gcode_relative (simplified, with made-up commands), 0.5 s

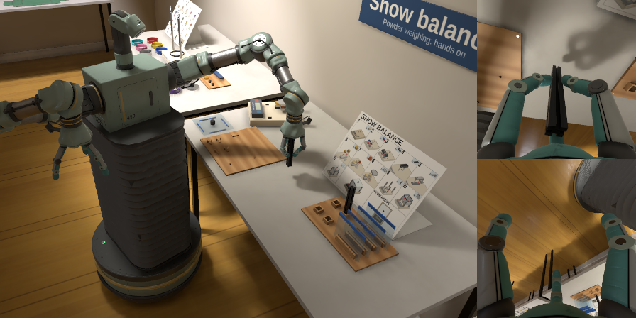R 339 -329 272, 0 0 -100, 0 100 0, 142, tips 0 -82 147, 71 41 147, -71 41 147. L 526 418 105, 0 1 -100, 88 48 0, 17, tips 0 17 146, 15 -7 145, -14 -7 146. Base. Camera 1422 -636 1029, -62 54 -58, 64 76 2

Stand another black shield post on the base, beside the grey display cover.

T1 G91 G1 X-0.3 Y0.7 Z0.3
T2 G91 G1 X-108.1 Y77.2 Z3.4 A-0.4 B0.0 C-7.1 S2.4
